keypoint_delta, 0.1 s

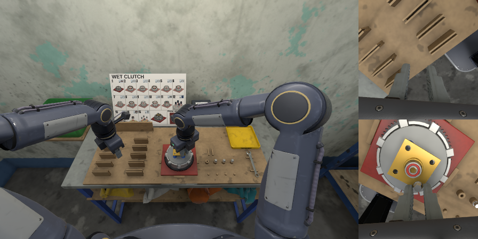R 23 609 388, 0 100 0, 81 0 59, 14. L -251 558 355, 0 100 0, 71 0 -70, 24. Base. Camera 722, 0 72 70, 100 0 0

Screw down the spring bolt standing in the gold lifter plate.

R503500503514500488486500510 L500500500499500500499500500 B500500500
